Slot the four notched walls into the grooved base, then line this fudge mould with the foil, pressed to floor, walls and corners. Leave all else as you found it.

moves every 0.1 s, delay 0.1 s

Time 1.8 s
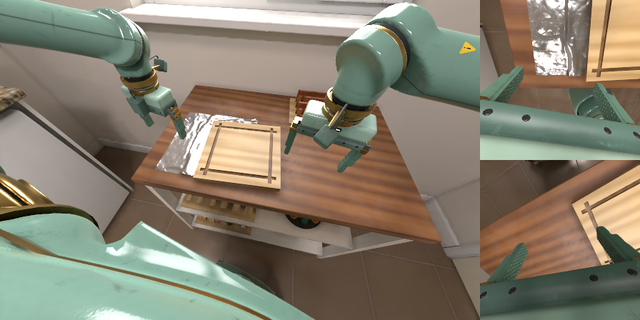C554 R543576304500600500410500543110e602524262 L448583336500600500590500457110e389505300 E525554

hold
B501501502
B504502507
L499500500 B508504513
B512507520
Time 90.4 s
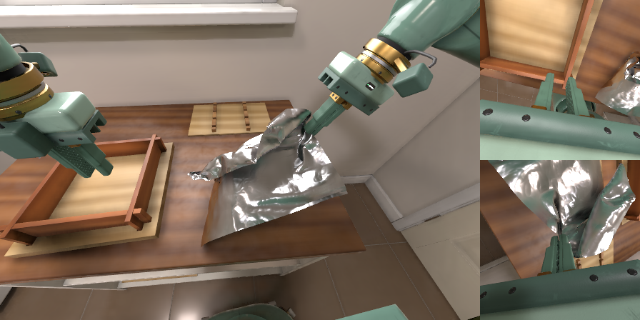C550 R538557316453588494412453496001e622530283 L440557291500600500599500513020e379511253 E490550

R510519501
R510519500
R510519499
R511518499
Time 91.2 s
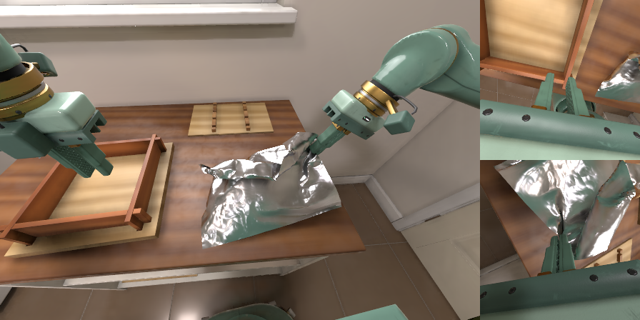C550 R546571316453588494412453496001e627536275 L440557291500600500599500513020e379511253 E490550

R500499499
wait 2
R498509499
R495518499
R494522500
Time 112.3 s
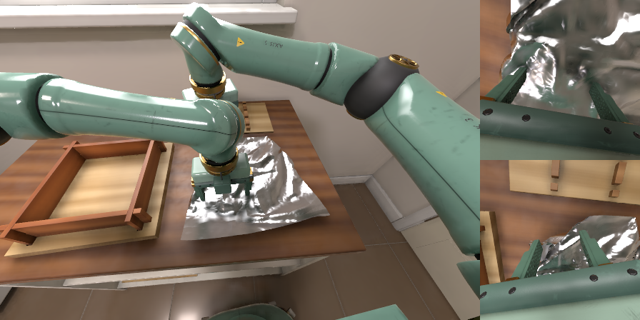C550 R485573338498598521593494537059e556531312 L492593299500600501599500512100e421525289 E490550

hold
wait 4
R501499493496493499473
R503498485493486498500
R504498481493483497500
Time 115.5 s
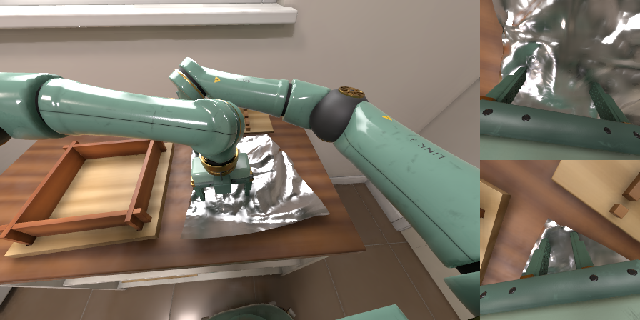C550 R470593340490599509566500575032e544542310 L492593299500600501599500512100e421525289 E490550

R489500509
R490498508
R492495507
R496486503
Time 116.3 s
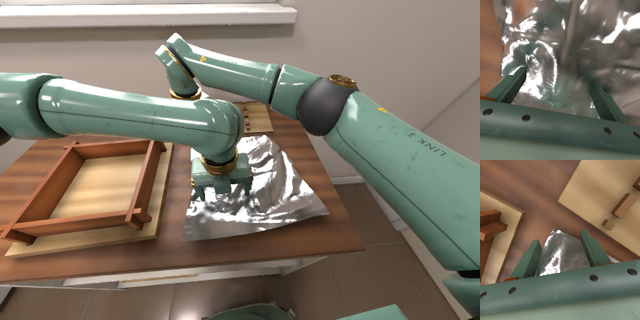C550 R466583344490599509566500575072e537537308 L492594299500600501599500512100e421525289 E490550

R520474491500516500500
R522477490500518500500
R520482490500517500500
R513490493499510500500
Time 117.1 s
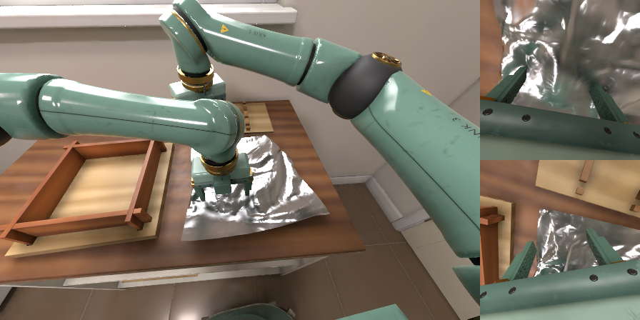C550 R476571339492599512585500553080e549530311 L492594299500600501599500512100e421525289 E490550

R502500499500501500460 L499500499
R515500498499503499460 L496487500
R531500496497506499460 L490471502500500500490
R543499494496509498486 L477466506500500500460
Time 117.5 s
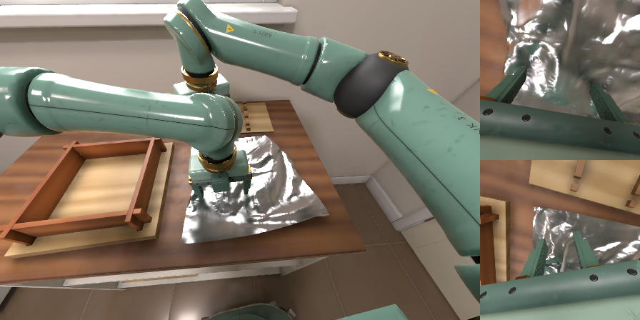C550 R481571338494599511586500550032e551530311 L490590299500600501599500512099e420524288 E490550

R549499492495511498500 L464470509500500500460
R550500493495512498500e542504499 L456475513500500500467e463493481
R551500493494512497500e540504497 L456479514
R552499491495511497500 L462484512
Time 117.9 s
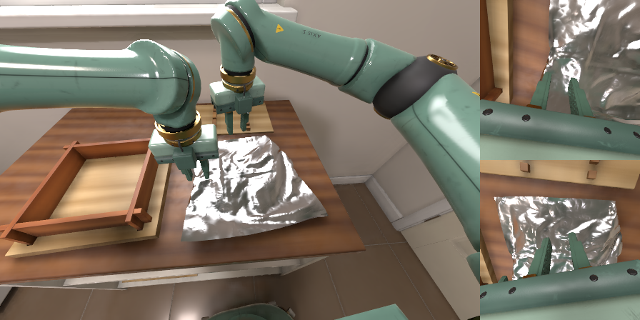C550 R502571335497600505593501535027e569531312 L474578304501600501599499512028e408517282 E490550

R552499489496510498500 L470487509
R552500484497509499500 L483491504
R549502480498507499500
R547503478499507499500
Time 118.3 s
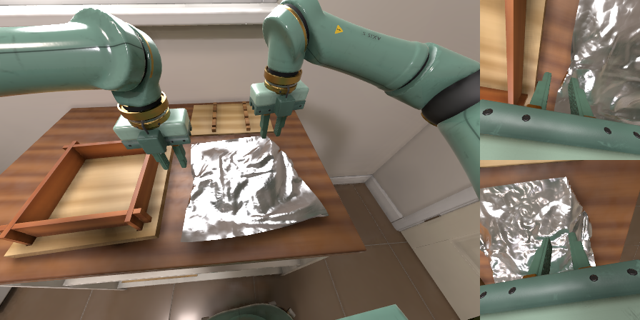C550 R524571329499600501598501522027e588532307 L464573307500600501599500512028e398516276 E490550

R544502478499506499500 L500500500
R537501481499505499500
R527500485500504499500
R515500492
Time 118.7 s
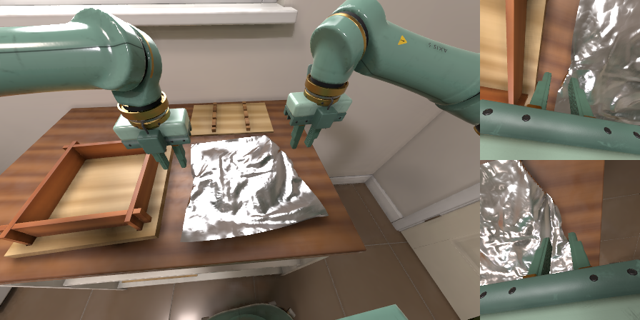C550 R540572321500600500599500514027e606534298 L464573307500600501599500512028e398516276 E490550

R505500497499501500500
hold
hold
R495511497 L511508503
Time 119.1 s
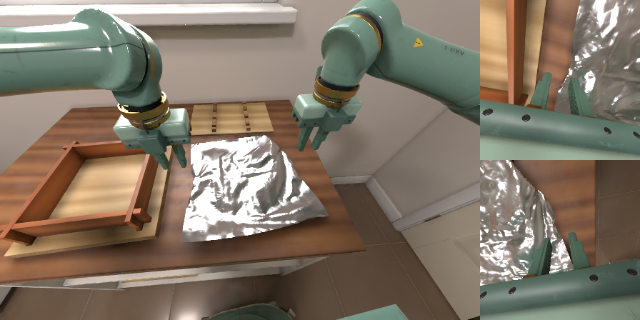C550 R543572319500600500599500512027e609534295 L464573307500600501599500512028e398516276 E490550

R490525496 L519518507
R492534498 L516530506499500500500
R497535499 L507536502
R499529499 L502531499
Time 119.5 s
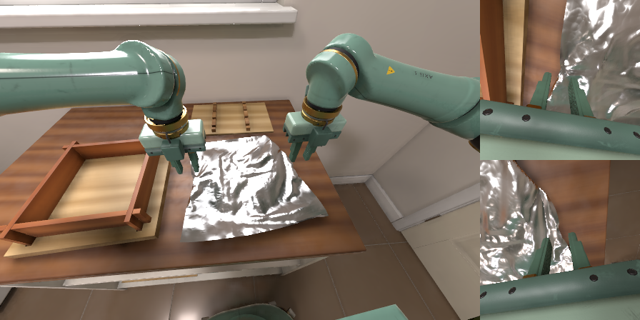C550 R540583319500600500599500512027e608539296 L470583309500600499599500512028e403520280 E490550

R500521499 L501523499
R501516498 L501518499
R500513498 L501514499
R497508498 L503507499
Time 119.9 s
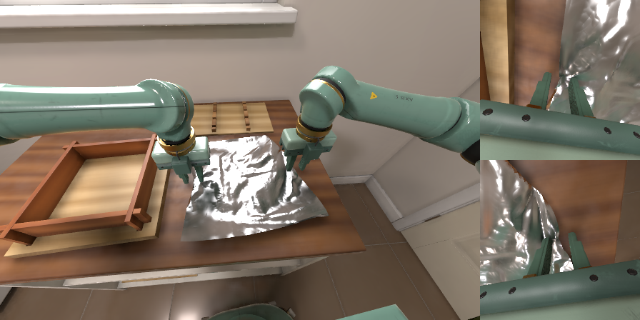C550 R540593318500600500599500512027e608545296 L470593309500600500599500512028e404527282 E490550

R495502499500500500486 L505502500501500500486
R494502499 L506502501
R495502499500500500474 L505502501500500500485
R496502499 L505502500
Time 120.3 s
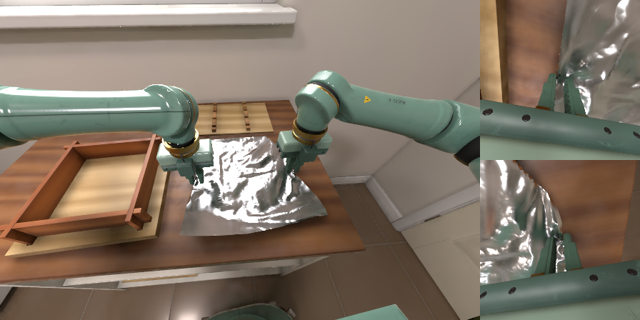C550 R538593318500600500599500512002e607546297 L472593310500600501599500512003e405528283 E490550

R496502499 L504502500
L503502500
hold
hold
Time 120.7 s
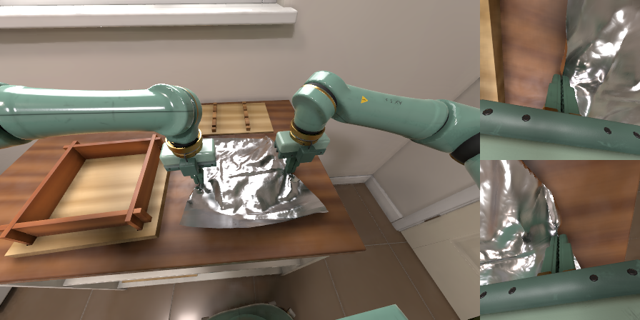C550 R537593318500600500599500512001e606546298 L474593310500600501599500512001e407528284 E490550

hold
hold
hold
R501497500 L499497500
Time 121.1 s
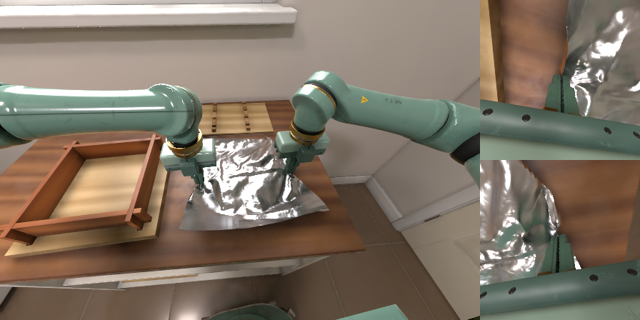C550 R537593318500600500599500512001e606546298 L474593310500600501599500512001e407528284 E490550

R502493500 L498492500
R502492500 L497491500
R502493499 L497493499
R503496500 L496497499
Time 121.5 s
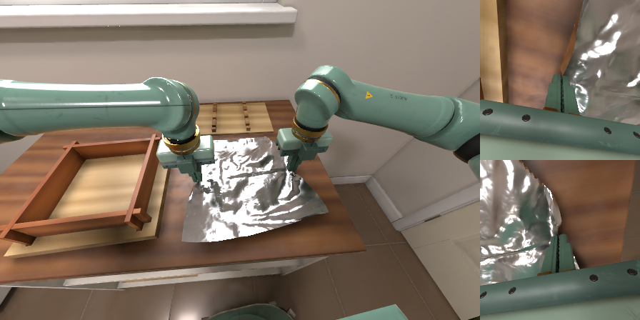C550 R537591318500600500599500512001e606545297 L473591310500600501599500512001e406527283 E490550

R504497500 L496498499
R503498500
hold
hold
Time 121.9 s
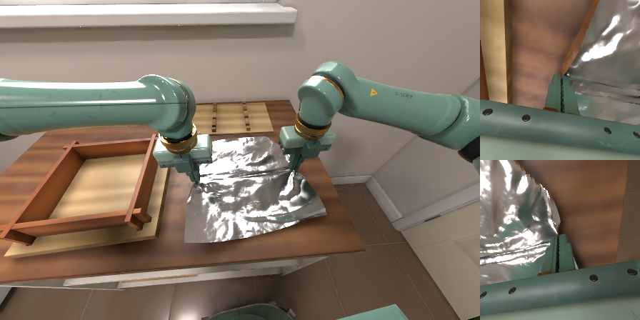C550 R539590318500600500599500512001e607544297 L472590309500600500599500512001e405526282 E490550

hold
hold
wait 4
R498493499 L502493499
R496487498 L504486499
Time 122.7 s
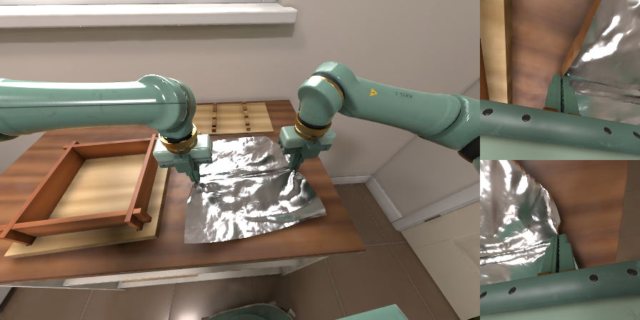C550 R539590318500600500599500512001e607544296 L472590309500600500599500512001e405526282 E490550

R495484498 L504483500
R496483499 L504483499
R497481499 L504481500
R498479499 L503479500e503490499
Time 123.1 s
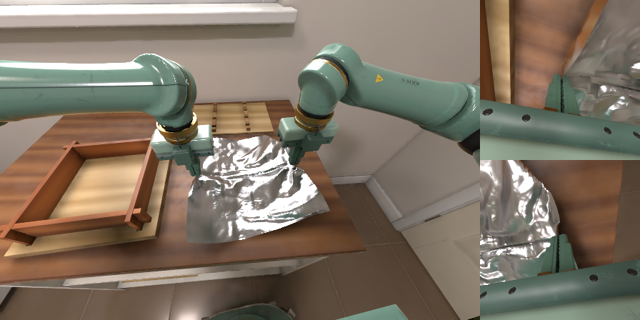C550 R537583318500600500599500512001e606541298 L473583309500600500599500512001e406521282 E490550

R499476499 L501477500
R500474500 L500476500
R500474500 L500475499
R500475499 L501475499
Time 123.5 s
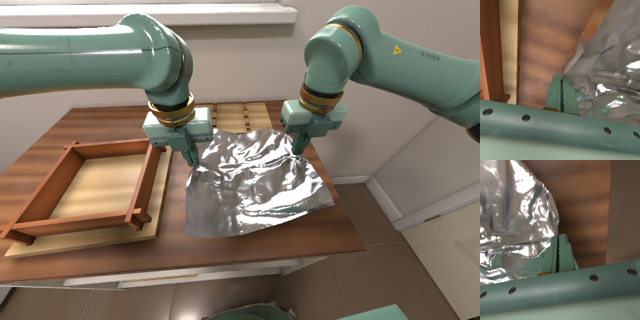C550 R536573318500600500599500512001e605535299 L474573310500600500599500512001e407516281 E490550

R500474499 L501475500
R500473499 L500474500
R500474500 L499473499
R499475500 L499473499
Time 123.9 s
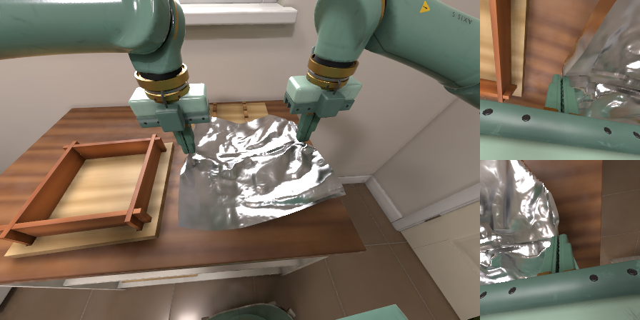C550 R536561318500600500599500512001e603528299 L474562310500600501599500512001e408509279 E490550

R499475500 L500475500
R499478499 L501478500
R500486499 L501487500
L500495500
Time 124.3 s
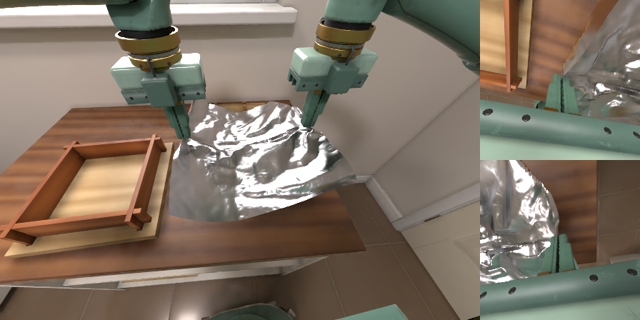C550 R536552318500600500599500512001e602522299 L474552310500600501599500512001e410502276 E490550

hold
hold
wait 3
B500502500
B501509500
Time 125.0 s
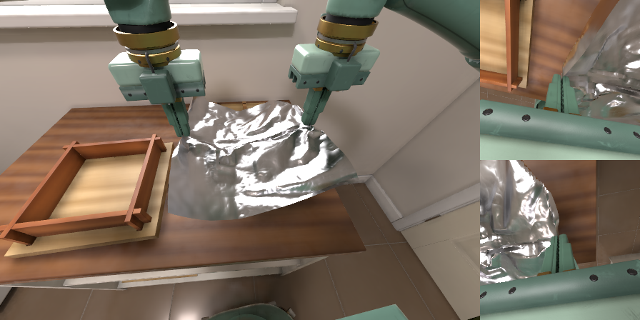C550 R536551318500600500599500512001e602521299 L474551310500600500599500512001e410502276 E490550

B502520500
R497499499500500499500 B502531500
B503541499
B504549499
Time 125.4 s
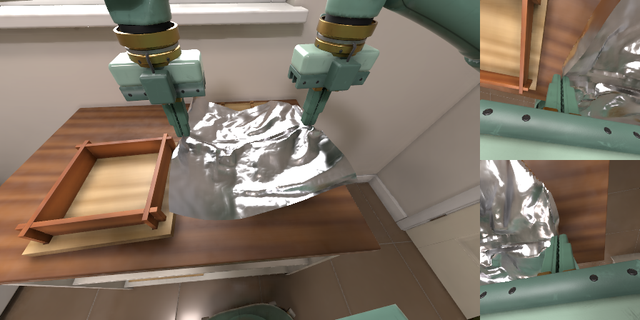C550 R536551318500600500599500512001e601521299 L474552310500600500599500512001e410502276 E490550

B505556499
B505561500
B505565500
R500499499 B505567499
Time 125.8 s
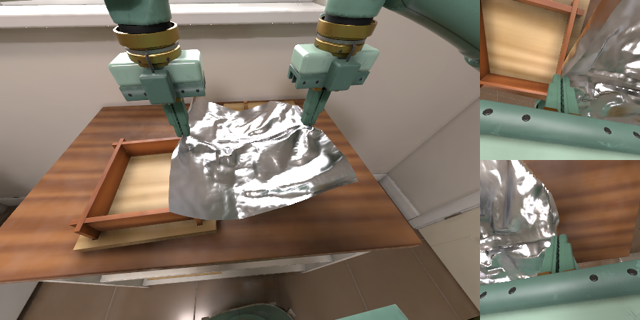C550 R536551318500600500599500512001e605521299 L474552310500600500599500512001e413502276 E490550

B505568499
B505565500
B505561500
B505556500
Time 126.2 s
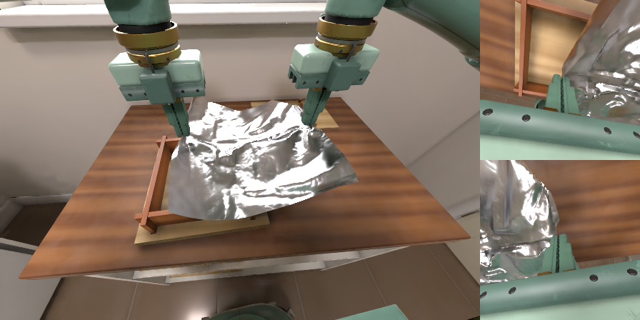C550 R536551318501600500599499512001e605521299 L474552310500600500599500512001e413502276 E490550

B504549499
B503540499
B502530500
B502519500
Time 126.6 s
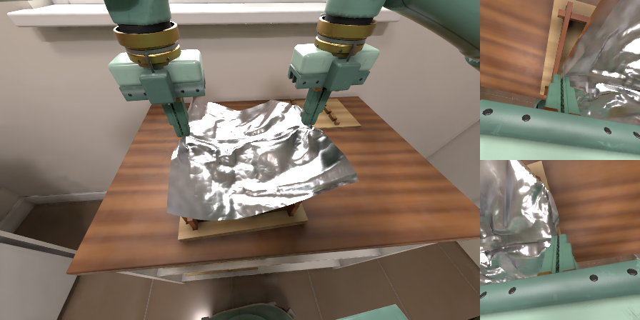C550 R536551318501600500599499512001e602521299 L474552310500600500599500512001e410502276 E490550

B501508500
hold
hold
hold
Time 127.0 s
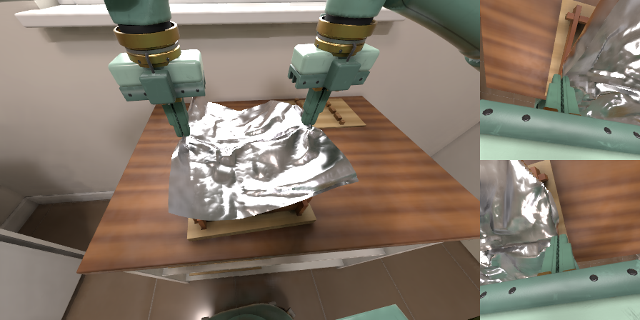C550 R536551318500600500599500512001e601521299 L474551310500600500599500512001e409502276 E490550

hold
hold
hold
hold
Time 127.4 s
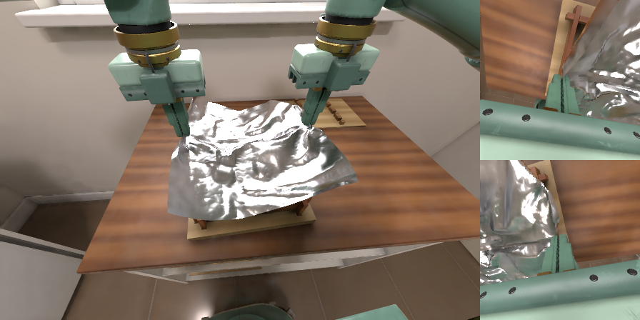C550 R536551318500600500599500512001e601521299 L474551310500600500599500512001e410502276 E490550

hold
R499511497 L498511495
R499522494 L497523492
R499526494500499500500 L496526492500499500500
R499524494 L497523493
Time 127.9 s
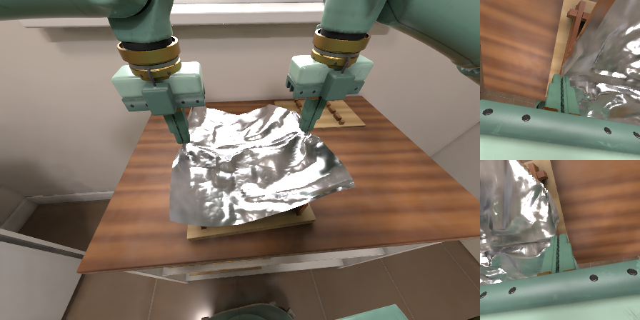C550 R536555317501600500599500512001e602524299 L473555309500600501599500512001e408504277 E490550

R501520495 L498519495
R502517498 L498517497
R503516499 L497516498
R503516499 L497517499
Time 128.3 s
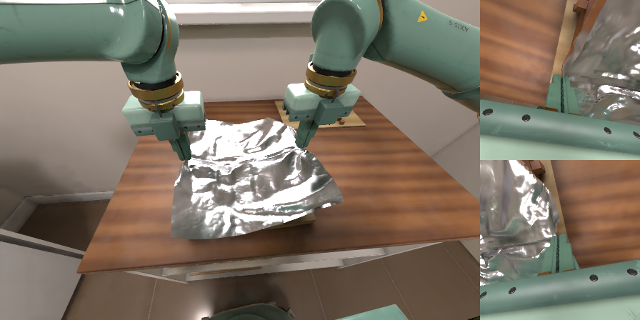C550 R536566315500600500599500513001e604530299 L472566306500600500599500513001e405509277 E490550

R503517499 L498516499
R502516500 L498515499
R501509500 L499509500
hold
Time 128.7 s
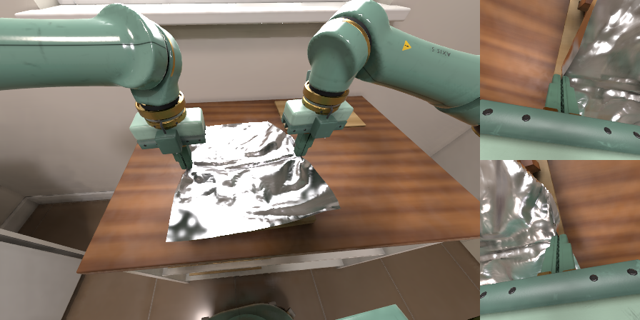C550 R537573315500600500599500513001e605534298 L471573306500600500599500513001e404513278 E490550

L500499499
hold
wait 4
R499499499
hold
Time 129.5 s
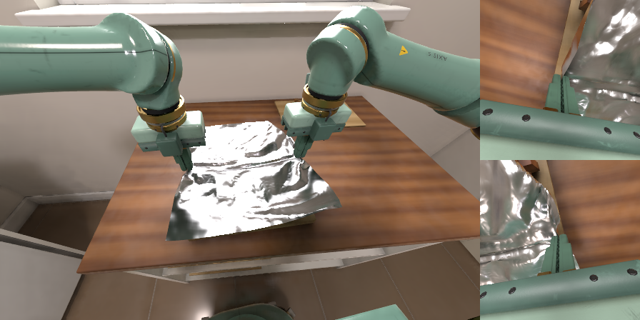C550 R537574315500600500599500513001e605535298 L471574306500600500599500513001e404514279 E490550

hold
hold
R500500499500500501520 L500499499500500500520
hold
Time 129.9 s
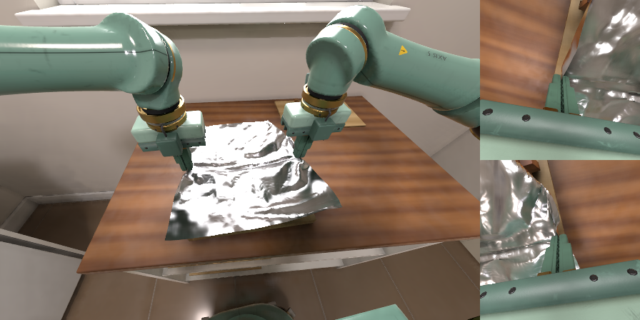C550 R537574315500600500599500513001e605535298 L471574306500600500599500513001e404514279 E490550

R501499499500500500500
L500500500
R500499500
R500490500 L500490499
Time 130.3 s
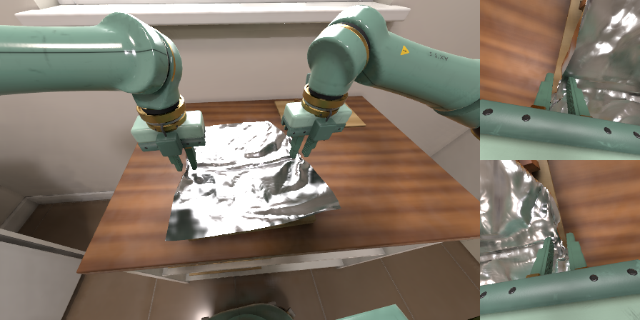C550 R537574315500600500599500513021e606535298 L471574306500600500599500513021e404514279 E490550

R499475501500500500540 L501474498500500500540
R489471509500500500540 L511472489500500500540
R474481521500500500540 L526483476500500500540
R464492528500500500540 L536493469500500500540e524486506
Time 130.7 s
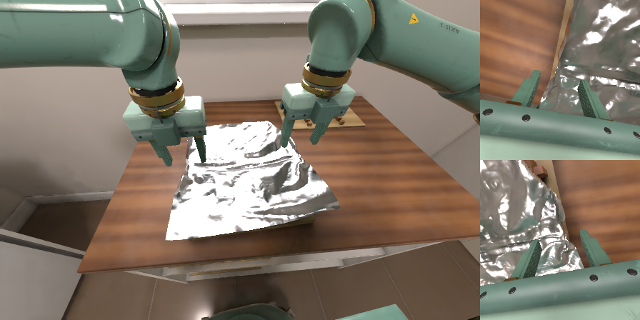C550 R534565318500600500599500513074e603530300 L474565303500600501599500513069e405508277 E490550

R461496529501500500534 L540496467500500500540e529488508
R457501523501500500500 L543499472
R453505515 L547504482
R455509507 L545509493
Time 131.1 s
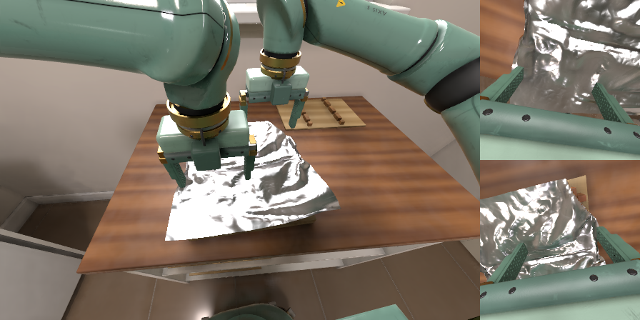C550 R516564329500600499599500513109e585526308 L492564291499600501599501513109e418502280 E490550

R460511501 L540511499
R472515498 L528515501
R486520498 L514519501
R496523499 L504522502
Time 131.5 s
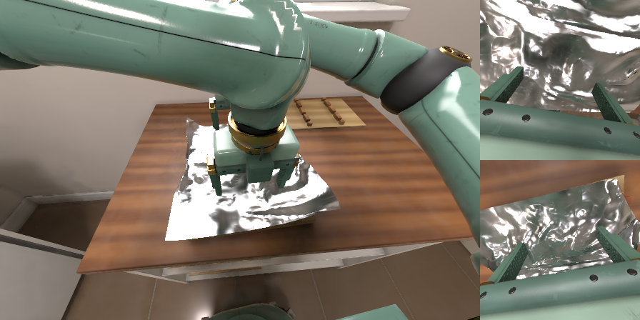C550 R501570330501600499599499513109e570529311 L506570290499600500599501513109e435503284 E490550

R500523499 L501523501
R501523499 L500523499e500518507
R500523499e501519500 L500523499
R500522500 L500522500
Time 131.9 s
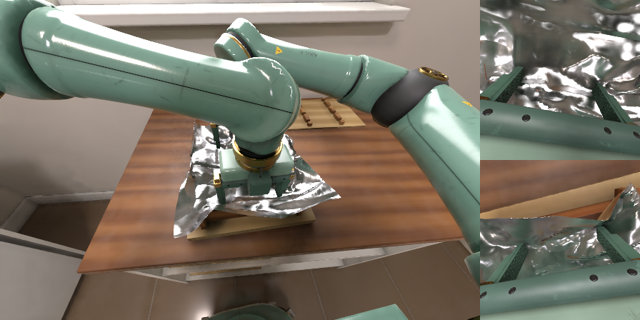C550 R501579330500600500599500513109e570535312 L507579290500600500599500513109e436510287 E490550

R500521501 L500521500
R500516503 L500516497
R500510504 L501509493
R500505504 L501504493
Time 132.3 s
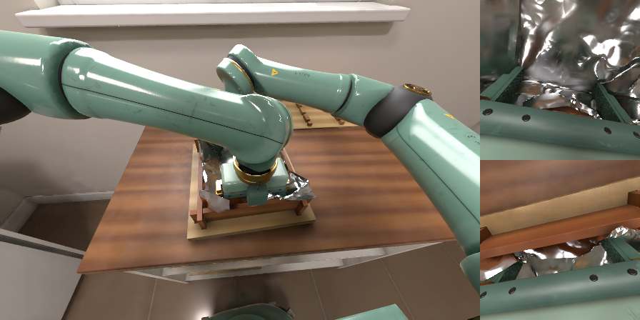C550 R501588331500600500599500513109e570542311 L507588290500600500599500513109e436516289 E490550

hold
hold
L500502497
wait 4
R501494494 L499495504
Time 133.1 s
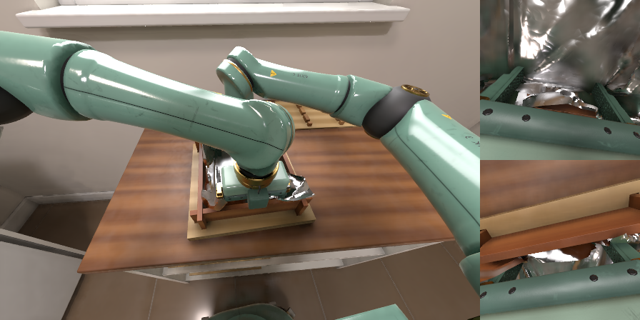C550 R501588332500600499599500513109e570542312 L507588289500600501599500512109e437516289 E490550

R502488487 L498488510
R502485483 L498485515
R502489483500500500460 L499488515500500500460
R502500488500500500460 L499499511500500500460
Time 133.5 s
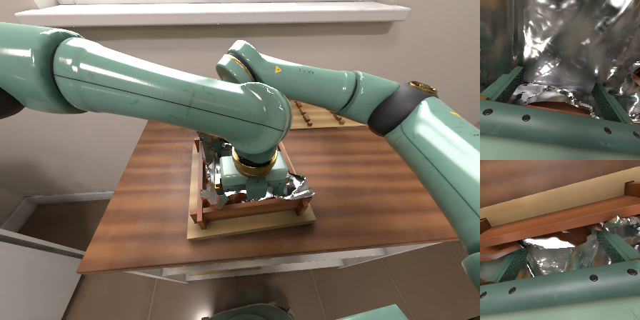C550 R502585327500600500599500513109e572540311 L507585293500600501599500513109e436514289 E490550

R501509494500500500460 L499509505500500500460
R499511502499500500476 L501511497500500500476
R499507509 L502508490
R499500512 L502501487
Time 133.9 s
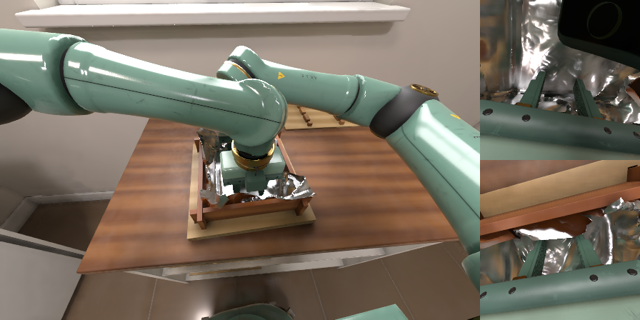C550 R502587325500600500599500513045e572542311 L506587295500600500599500512045e436516289 E490550

R498494512 L502495487
R498492512501500500500 L502492487
R498492511 L501492487
R499491507 L501491491
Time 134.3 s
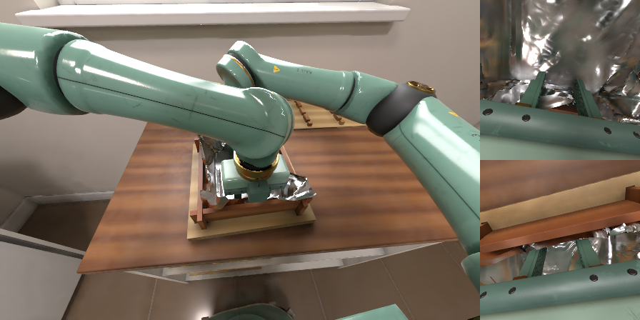C550 R501586330500600499599500513045e571540311 L507586290500600501599500512045e437514289 E490550

R499490502 L501490496
R501492493 L500492504
R504495485500501500500 L498495513
R506498482500507500500 L494498517500507500500
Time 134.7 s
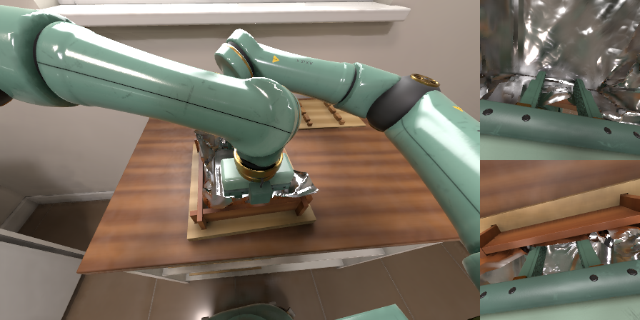C550 R501582331500600500599500513045e570538312 L507582289500600501599500512045e437511288 E490550

R508499483500513500500 L491499516500513500500e488513503
R509499487500517500500 L490499512500517500500
R510500491500518500500 L491500508500518500500
R509500494499519500500e507509499 L491500505500518500500
